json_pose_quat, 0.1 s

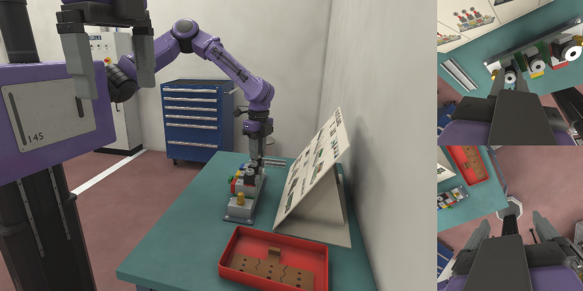R 480 -105 424, 0 0 -100, 0 -100 0, 94. L 498 418 126, 1 0 -100, -42 -91 0, 24. Base. Camera 773 -366 468, -45 82 -35, 88 47 -2
{"right": {"position": [0.480, -0.105, 0.424], "rotation": [0.000, -1.000, 0.001, 0.001], "gripper": 0.094}, "left": {"position": [0.498, 0.418, 0.126], "rotation": [0.000, -0.976, 0.217, -0.003], "gripper": 0.024}, "base": [0.000, 0.000, 0.000]}

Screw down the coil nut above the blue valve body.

{"right": {"position": [0.478, -0.105, 0.424], "rotation": [0.000, -1.000, 0.001, -0.001]}, "left": {"position": [0.495, 0.419, 0.126], "rotation": [0.001, -0.861, 0.508, 0.001], "gripper": 0.018}}
